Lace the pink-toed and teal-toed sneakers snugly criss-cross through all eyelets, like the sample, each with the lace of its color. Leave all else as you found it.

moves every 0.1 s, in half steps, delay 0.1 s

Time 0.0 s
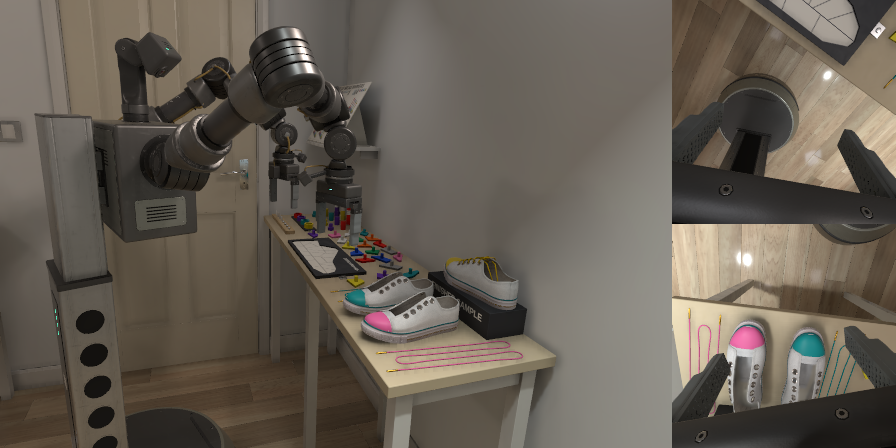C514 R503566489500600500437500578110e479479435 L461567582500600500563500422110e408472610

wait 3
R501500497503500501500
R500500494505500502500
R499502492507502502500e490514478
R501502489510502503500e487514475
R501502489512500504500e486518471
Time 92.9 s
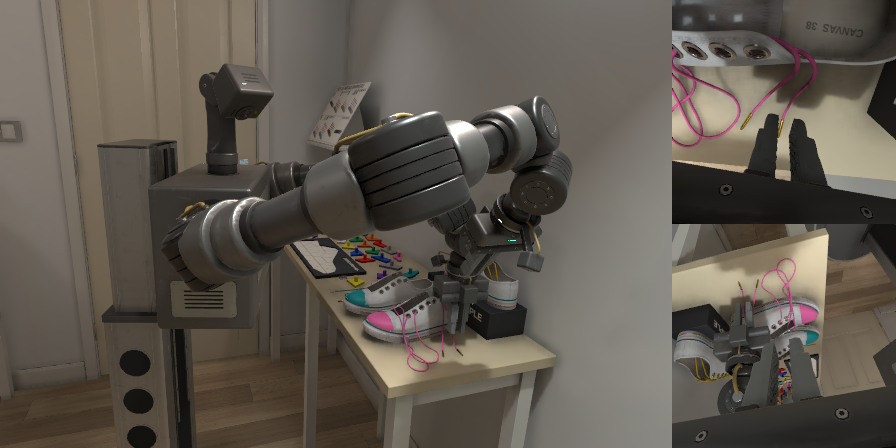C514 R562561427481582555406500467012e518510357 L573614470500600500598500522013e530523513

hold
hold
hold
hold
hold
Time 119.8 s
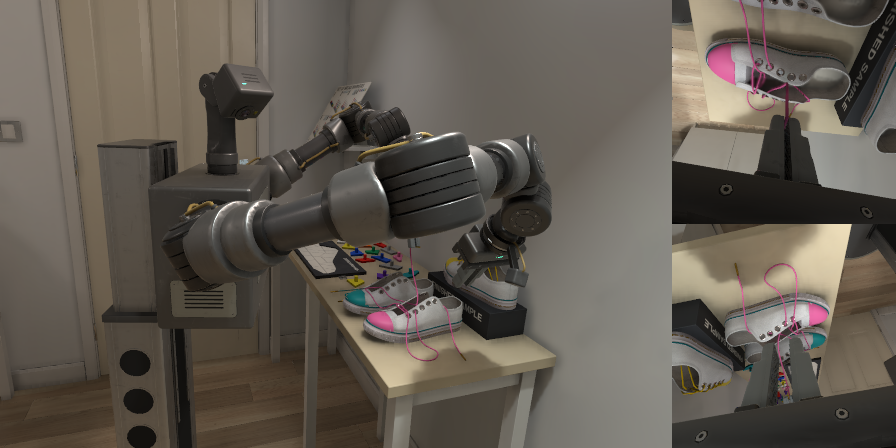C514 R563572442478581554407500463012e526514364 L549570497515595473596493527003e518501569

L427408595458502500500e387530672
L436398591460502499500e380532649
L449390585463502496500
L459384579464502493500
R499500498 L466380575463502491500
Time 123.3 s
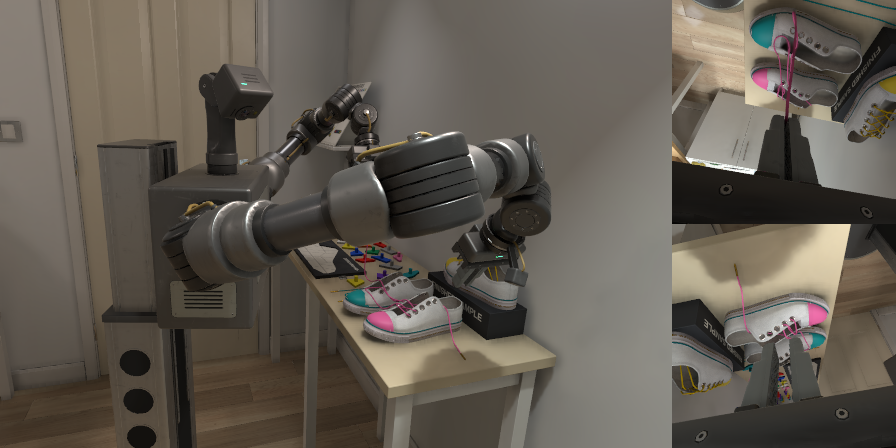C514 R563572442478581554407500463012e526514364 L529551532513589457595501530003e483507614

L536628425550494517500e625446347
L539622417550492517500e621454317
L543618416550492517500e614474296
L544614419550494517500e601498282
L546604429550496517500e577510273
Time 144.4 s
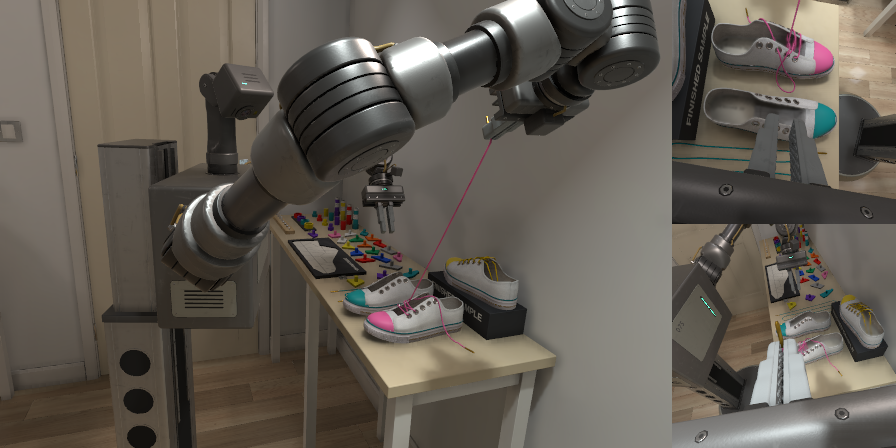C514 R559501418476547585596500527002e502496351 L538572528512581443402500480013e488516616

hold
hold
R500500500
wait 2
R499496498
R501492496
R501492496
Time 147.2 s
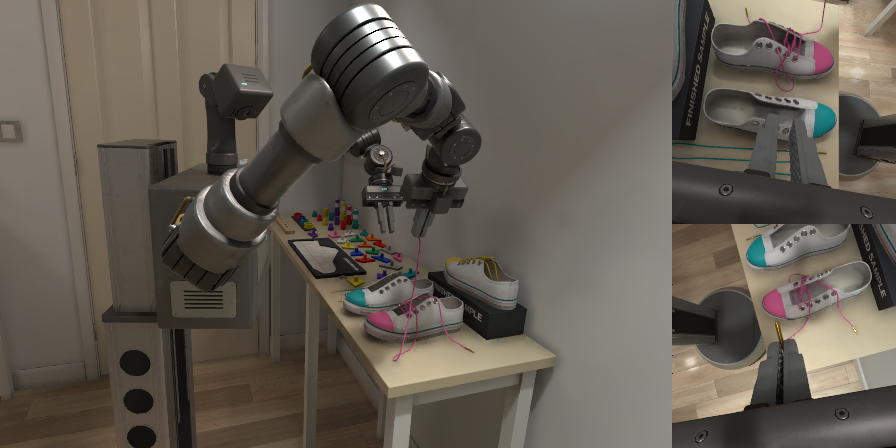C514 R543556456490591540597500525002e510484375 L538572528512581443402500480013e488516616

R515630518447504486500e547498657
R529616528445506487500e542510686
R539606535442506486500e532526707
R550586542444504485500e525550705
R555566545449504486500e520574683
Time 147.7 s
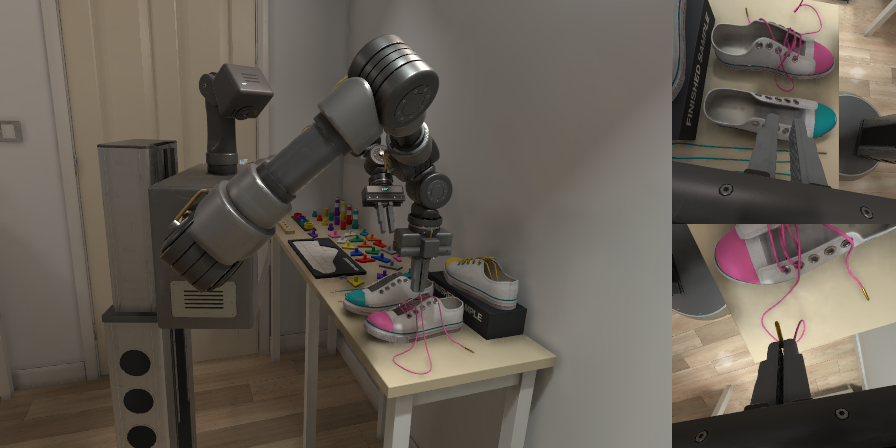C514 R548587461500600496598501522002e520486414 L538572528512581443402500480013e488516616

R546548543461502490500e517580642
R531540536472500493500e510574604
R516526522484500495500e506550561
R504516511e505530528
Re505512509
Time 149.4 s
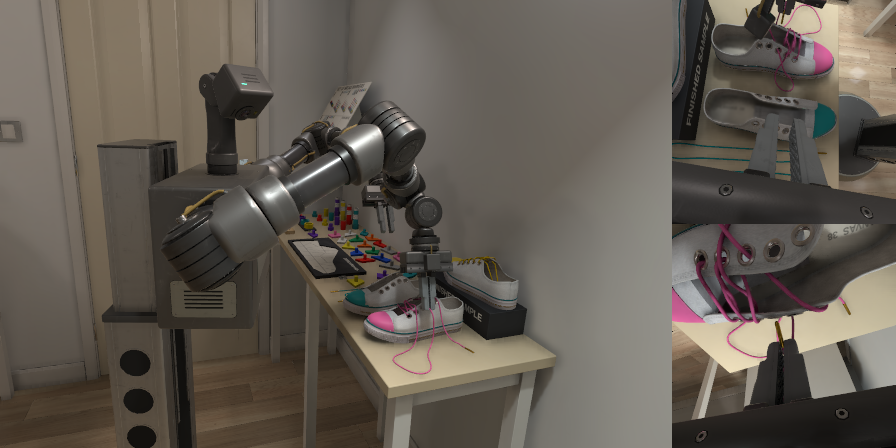C514 R556601472507594465598500519003e525506448 L538572528512581443402500480013e488516616

R496504512
R498504511
R498506511503500501500
R498508507515500501500
R499508504532500500500
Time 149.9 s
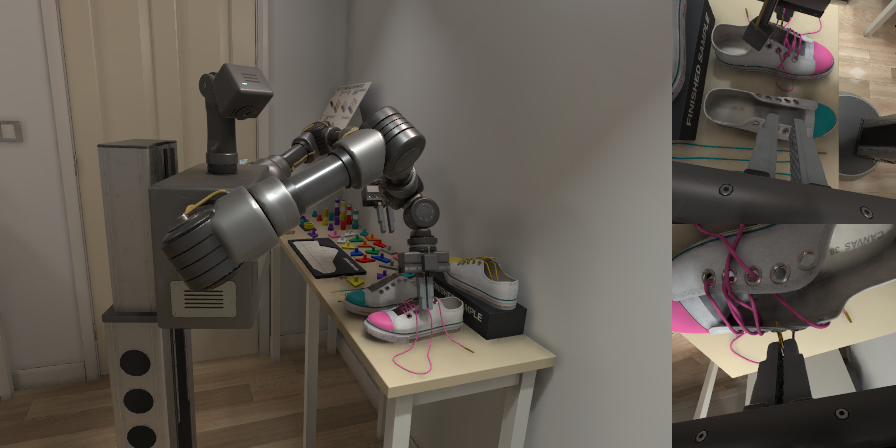C514 R556603475507594466598500519003e526508450 L538572528512581443402500480013e488516616

R500506500542500498500
R500506500546498499500 L500500494
R499506503544498500500 L504506488
R499504504544498500509 L509514476503500497500
R499502504544496500500 L516526454507500496500
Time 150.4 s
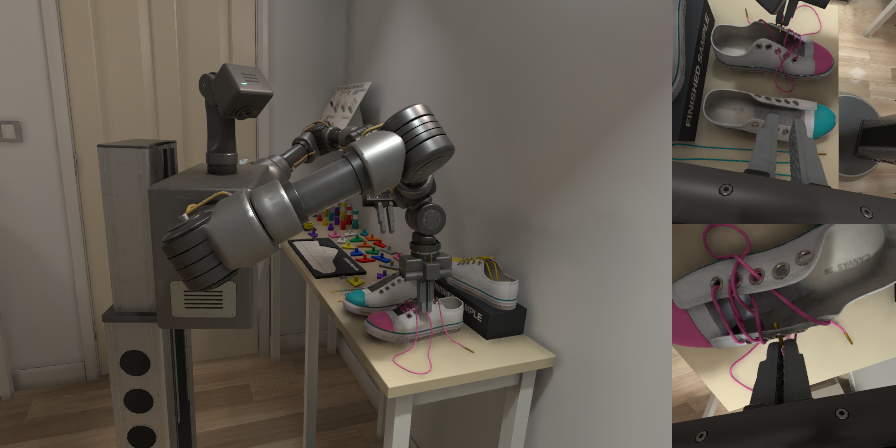C514 R556604476508600496598493519003e534507425 L539572527512581443402500480013e488516616

R499502503544496500500 L521538432513500494500e568476439
R498502501545494502500 L527546413515500495500e585472416
R500502500545494502500 L531550405516500492500
R501502502544494504500 L533552404516498492500
R499502504542494507500 L531554405516498492500
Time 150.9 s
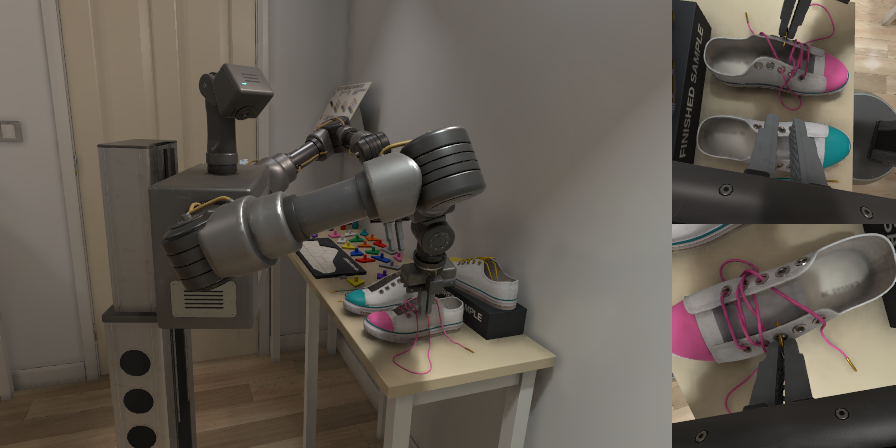C514 R556605477507594533597486519003e538515398 L544582511515586451402506480013e505511600

R499502503541494509500 L530550409516498492500
R499502503539494508500 L527544419515500493500e561494388
R498502501527496506500 L521532438511500494500e542496412
L512520460507500496500e525500443
L504510482e511500471
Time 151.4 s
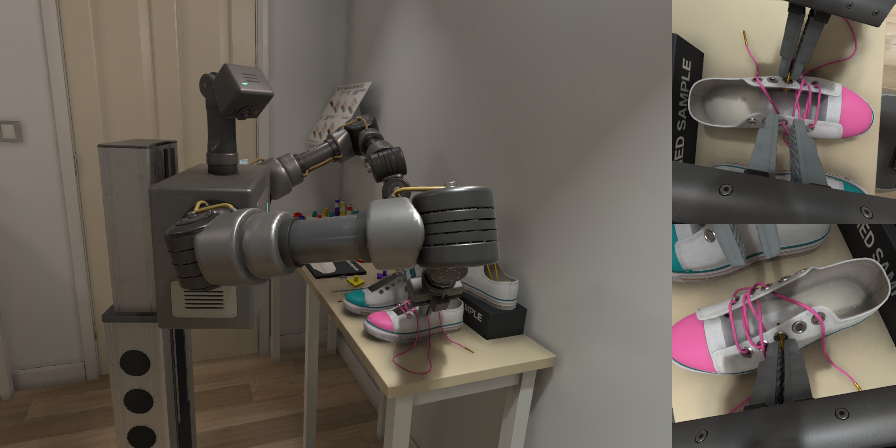C514 R556605477500579561597485519003e538530378 L551593490520590462403514481013e522510574

R499500503 L501504497
hold
hold
hold
hold
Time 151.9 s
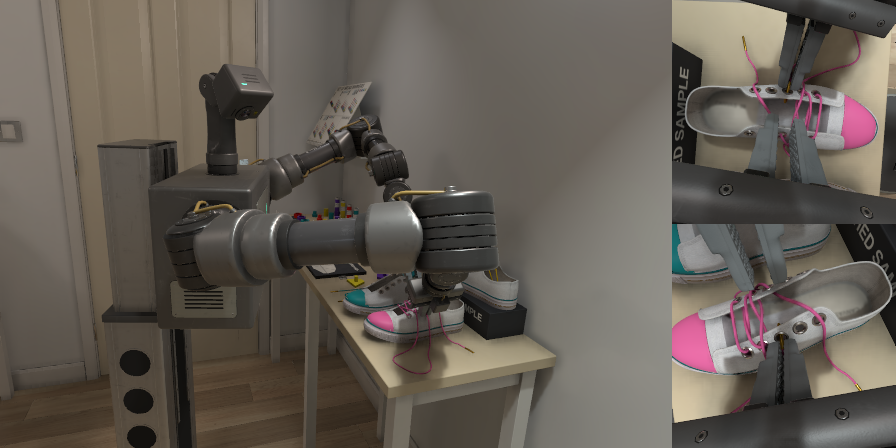C514 R556605477500579562597486519003e538531377 L552594488521591464403515481013e523510570

hold
R499502503
hold
hold
L506522492
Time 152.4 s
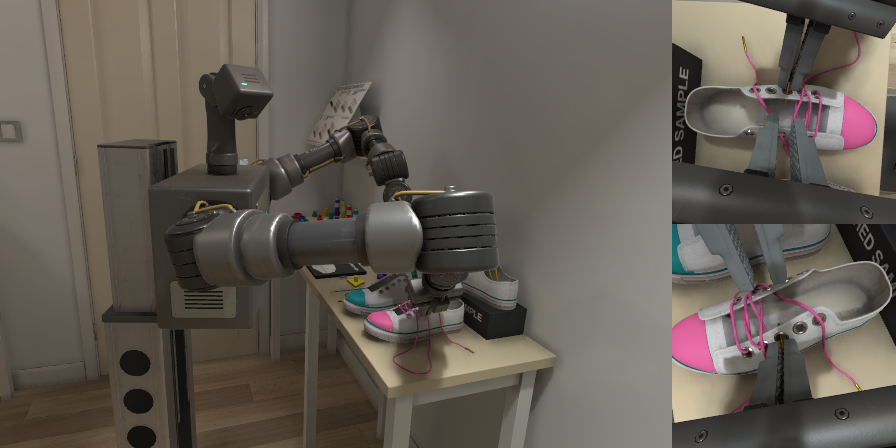C514 R556605477500579562597485519003e538531378 L552594488521591464403515481013e523510570

L511542482501502502500
L511554477
L513544481
L508532487
L506522492
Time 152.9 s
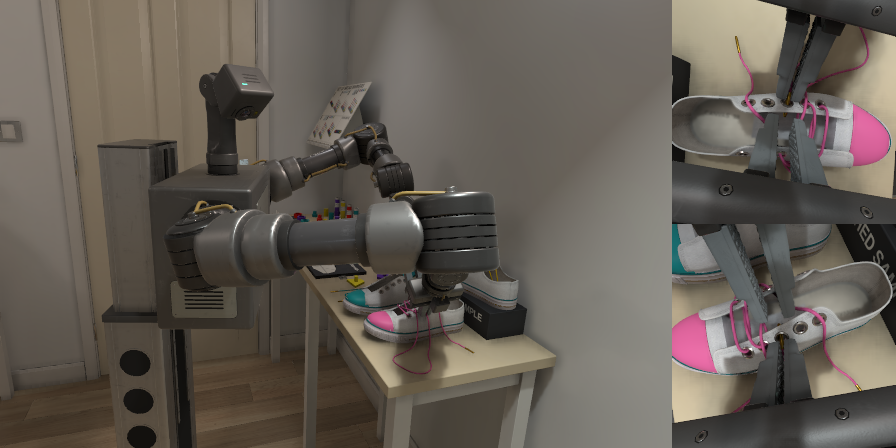C514 R556605477500579562597486519003e538531378 L554603485520591464403514482013e528516566

L504524494
L504524494503500501488
hold
hold
hold
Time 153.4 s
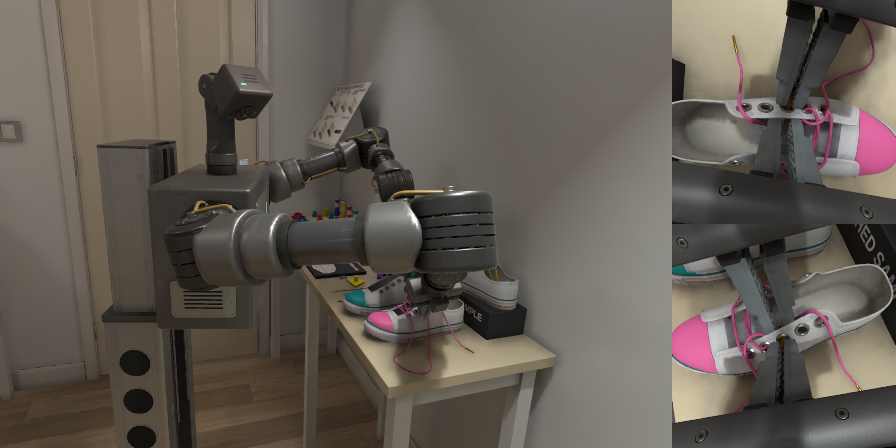C514 R555605478499578562597486519003e538531377 L554606483521591464403515482004e529519565

hold
hold
hold
hold
L500498500
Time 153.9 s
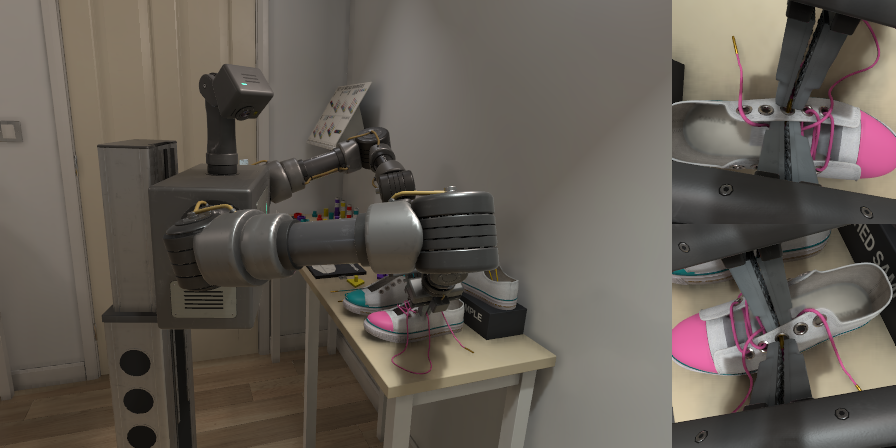C514 R555605478500579562597486519003e538531378 L554606483521591464403515482003e529519564

hold
L500496500
hold
L500496500498500501500
hold
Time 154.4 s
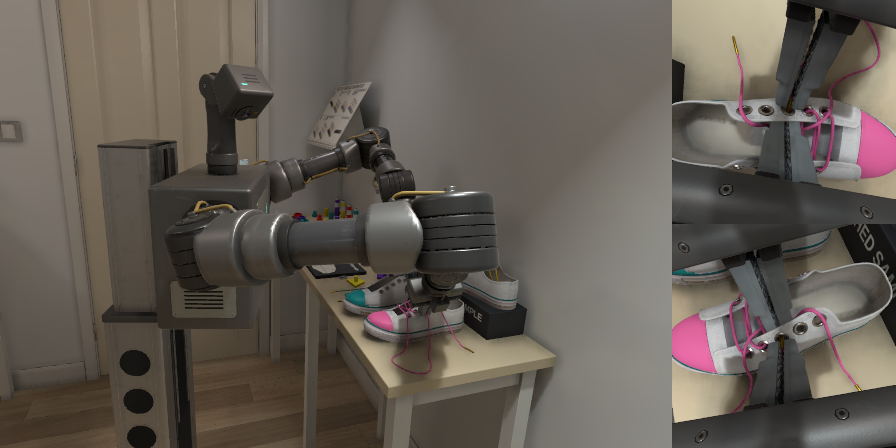C514 R556605478500579562597486519003e538531378 L555606483520591465403515482003e529519564

hold
hold
hold
hold
hold
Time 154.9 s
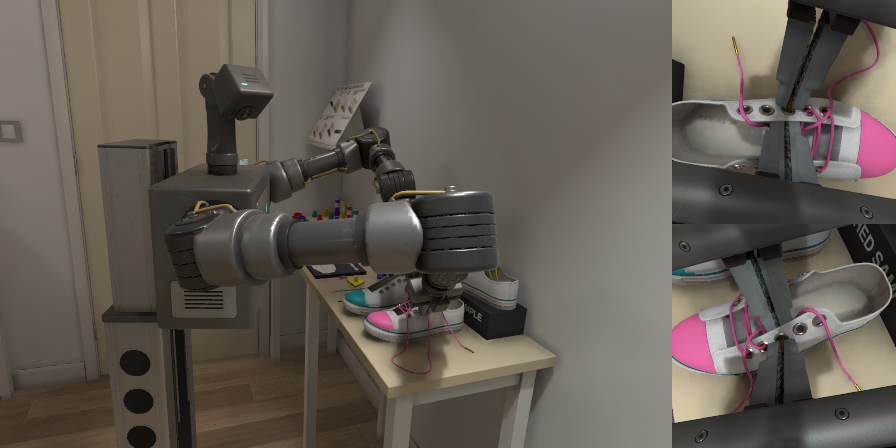C514 R556605478500579562597486519003e538531378 L555606483520591464403514482003e529519564

hold
hold
hold
hold
R500500500500500500500
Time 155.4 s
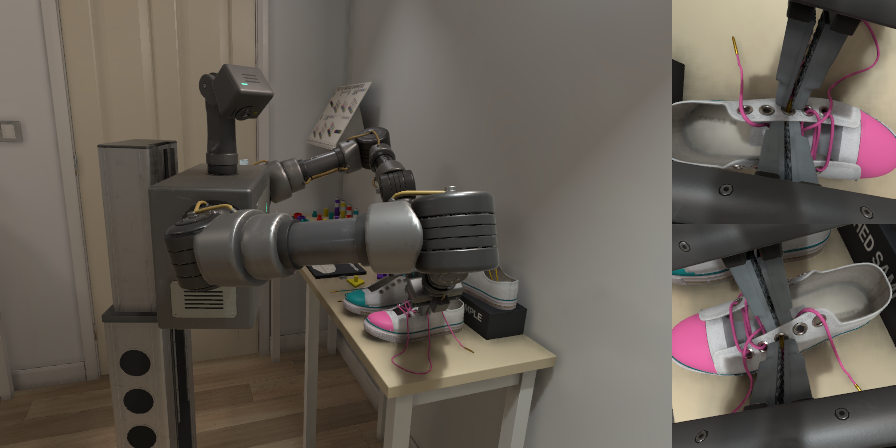C514 R556605478500579562597485519003e538531378 L555606483520591464403514482003e529519564

hold
hold
hold
R500500500
hold
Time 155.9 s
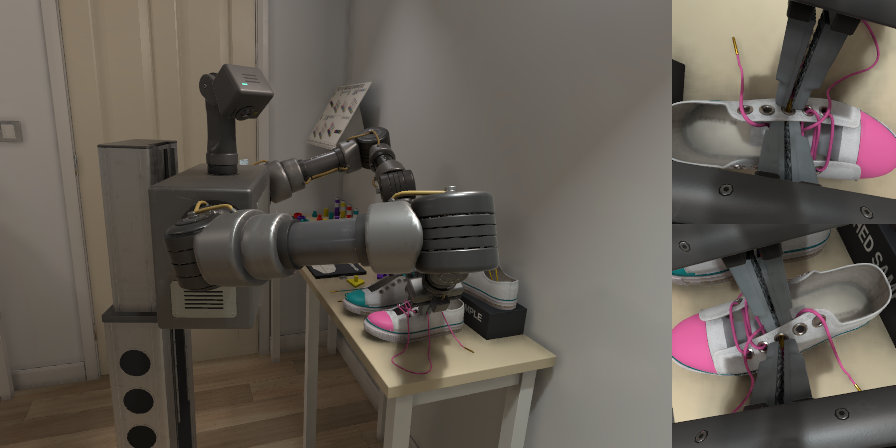C514 R556605478500578562597485519003e538531377 L555606483520591464403514482003e529519564

hold
hold
R500500500500500500510 L500500500500500500509
R500500500500500500509
hold
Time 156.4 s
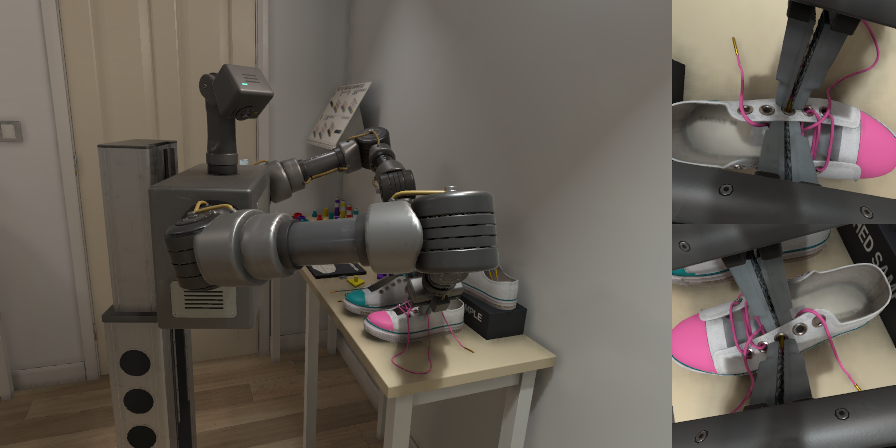C514 R556605478500579562597486519007e538531377 L555606483520591464403514482003e529519565

hold
hold
R499496496
R499490492
R506474479 L498504505506496506500
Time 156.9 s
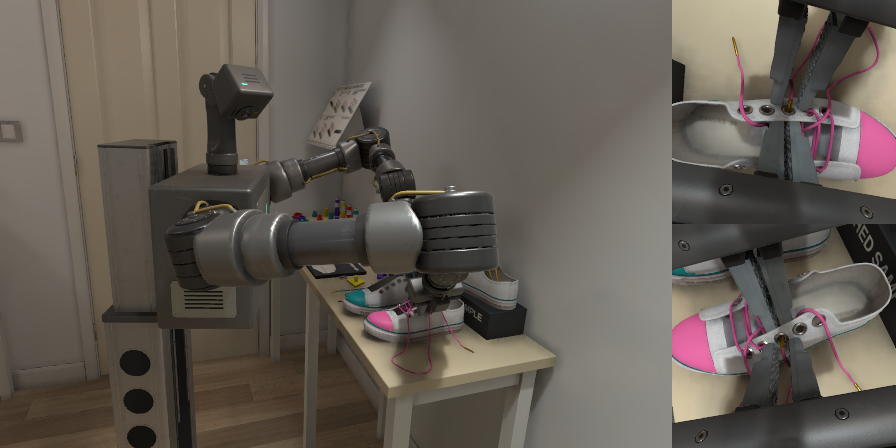C514 R556605477500579562597486519012e538530377 L555606483520591464403514482003e529519565

R514454468 L498510511517490511500
R527434455 L496514512528486520500
R540422449 L495516510540484524509
R538432457 L495512510543484528500
R530452471 L495510510541486526500
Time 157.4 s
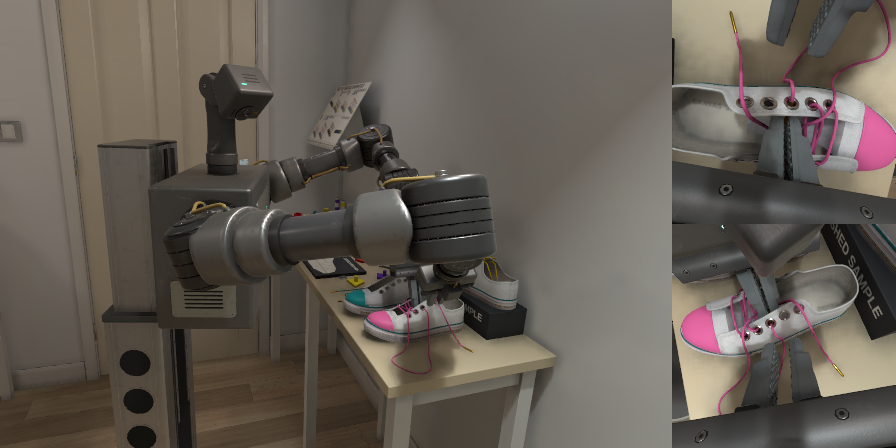C514 R560593469500578562597485519012e533524370 L554608486511597480403506476004e530516554

R514476487498500501500 L497506510527490518500
hold
hold
hold
hold
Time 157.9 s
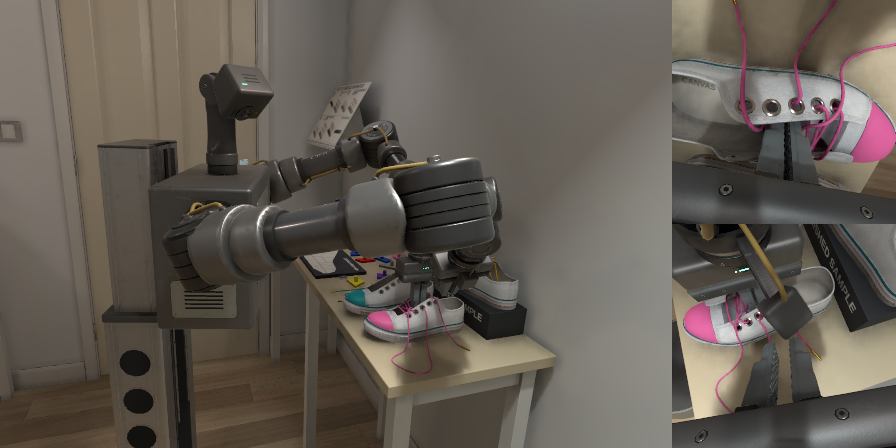C514 R564587466500579561597486519012e531520369 L553609487500600500405500470004e531515539

hold
hold
hold
hold
L498502501
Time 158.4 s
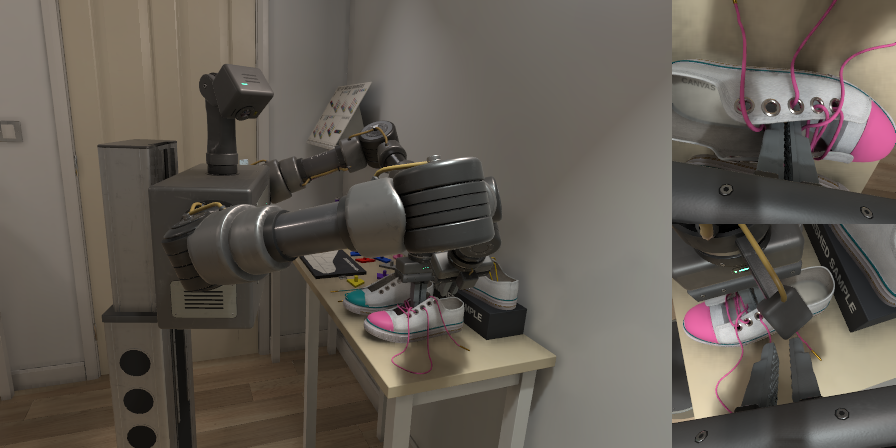C514 R564587466500579561597486519012e531520369 L553609487500600500405500470004e531515539

R499500498
hold
L500502500
R500498500
hold
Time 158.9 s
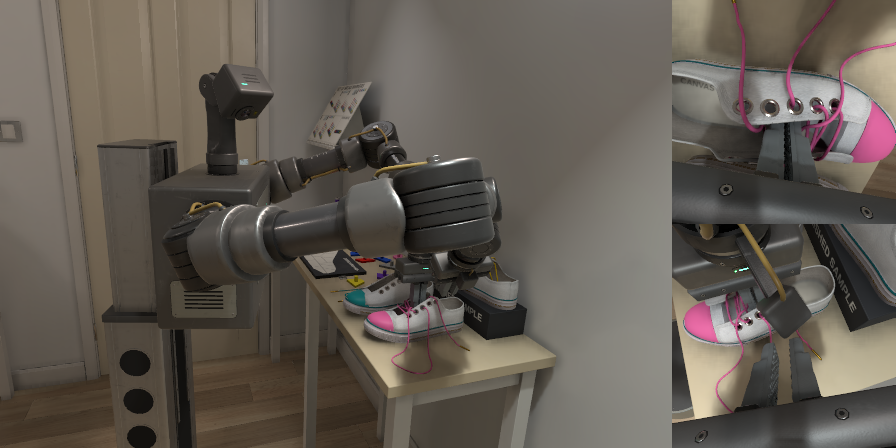C514 R564587465500579561597486519012e531521369 L553610487500600500405500470004e531515540

hold
hold
R501496496501510508500 L500500500500500500490
R498492488500522519500 L501498502503500501500
R496484476498544537500 L504498507515498506500
R495478466497560552500e487494479 L510496511529494509500
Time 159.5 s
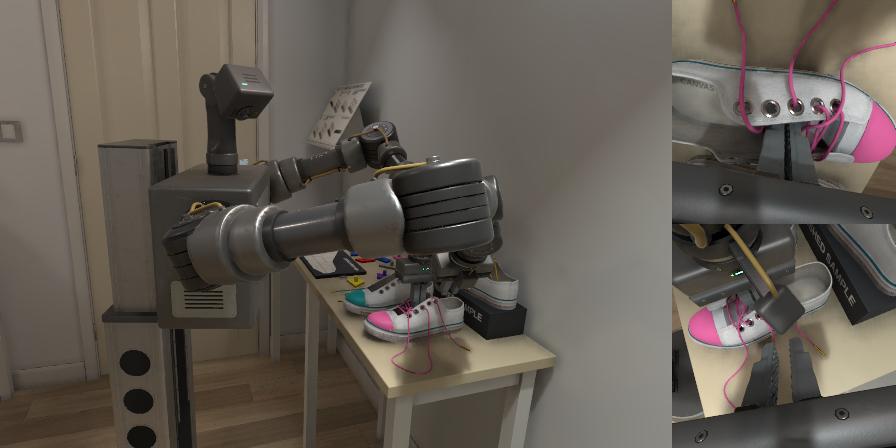C514 R564586464499579562599494509012e531521368 L553610487499600501405499470003e531515539

R495472460495572561500e483492476 L518496515541492514500
R496472457495574561500e483494476 L525494519542490513500
R495472460493574561500 L532496519530498509500
R495472460493574561500 L540498518514506504500
R493472462492574562500 L546502516499512498500
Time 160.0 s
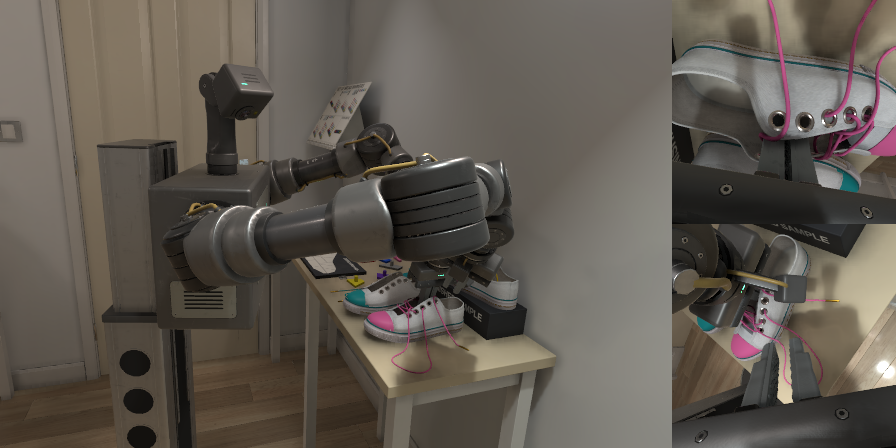C514 R563579454496580560579539453012e527520362 L559609491489595528406499466003e529516516

R494472464492576562500 L551500512490516495500
R495474461492576562500 L547496507480528492500e505482545
R495474460491576560500 L542492505473544490500e508478580
R495472460489576561500 L533488504470560485500e508474605
R493470462488574559500 L527486504471572482500
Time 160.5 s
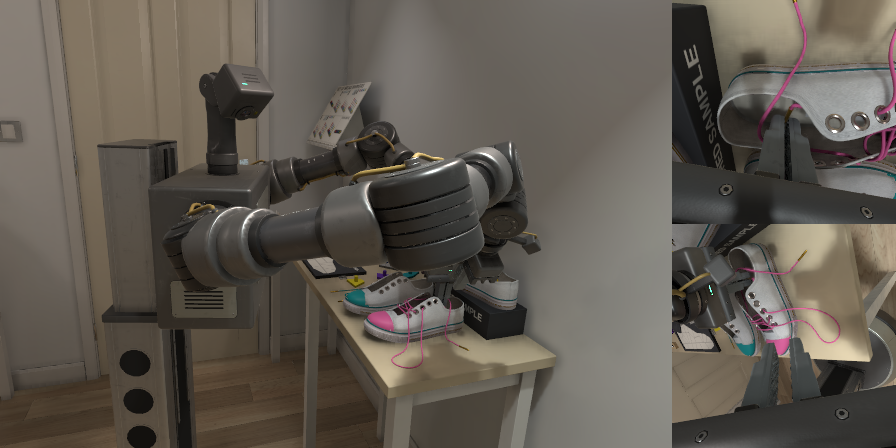C514 R562573444492581558509559420012e524520357 L570608493500599516401501489003e529515521

R495472461488574559500 L520488502483584487500
R495472460486576560500 L512492498499594490500
R496474457486576560500e489488493 L509494495510600492500
R496472457486576558500e487486494 L507494496517602494500e490484491
R495474460486576558500e483476493 L506494498520602495500e494490489
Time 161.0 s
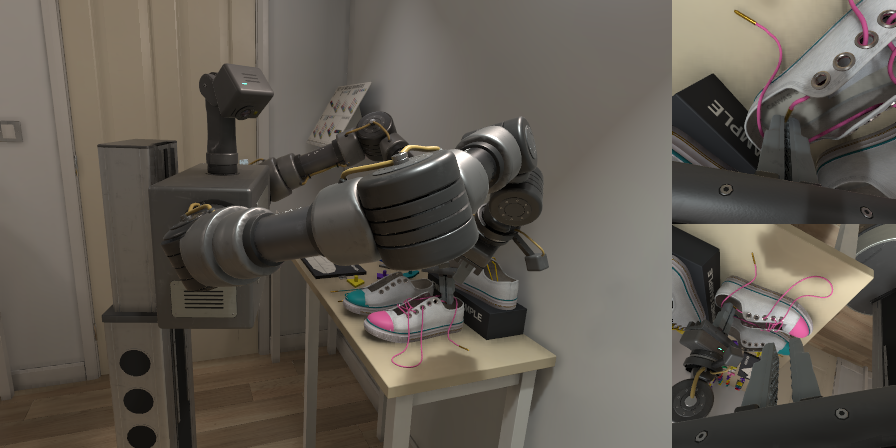C514 R561566434488582557435537433012e521518354 L574606493515599504420510559003e528509535

R494472464485574556500e480468496 L506496500521602495500e498496494
R497478472488558544500e480466496 L508496497521600495500
R497486480491538530500 L507496496524600496500e497496492
R499494490495520516500 L508494491525600498500e498498488
L506492487526602502500e500502487
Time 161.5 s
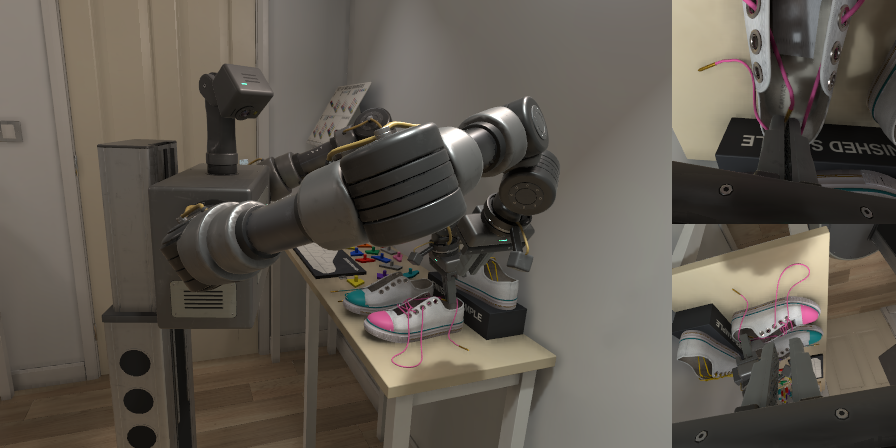C514 R560561427485582555404501472012e517512353 L575605492523597506492496600003e527507532

L508492487527600504500e500502487
L509490484527600504500e499500484
L509492478525596504500e499504479
L509494465523592505500e498506469
L508500444515576507500e504520461
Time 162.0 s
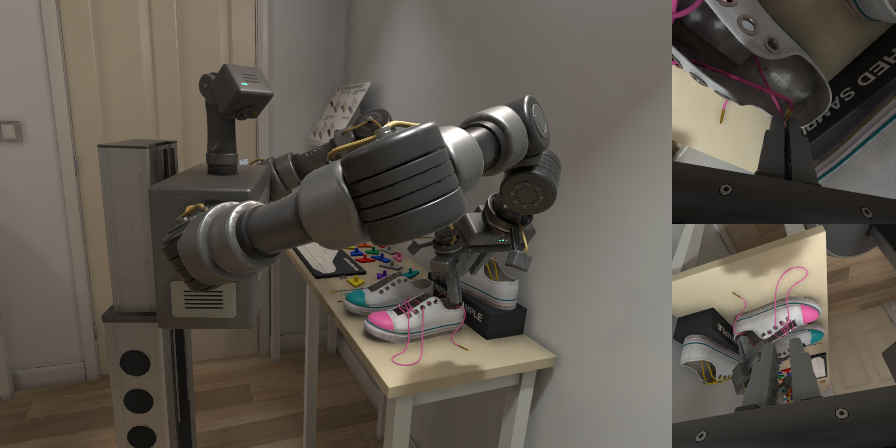C514 R560561427485582555404500473012e517512353 L578603488525596507567477571003e527507529

L506508426505558509500e507530453
L496530415488540508500e516542478
L487548412472530510500
L486546410461530509500
L491530406455534511500
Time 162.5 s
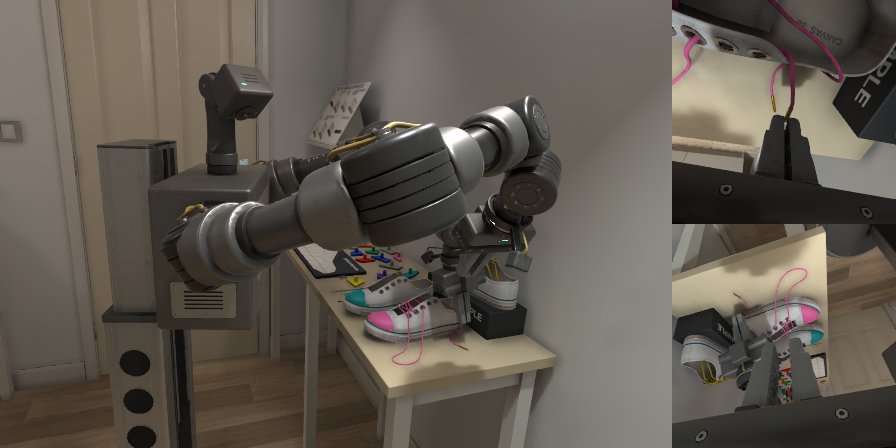C514 R560561427485582555404500473012e517512353 L577609469519598491591485538003e529515522

L494518401455536509500
L495514405456536507500
L493520441470528504500
L493526485487518505500
L493534523503508503500
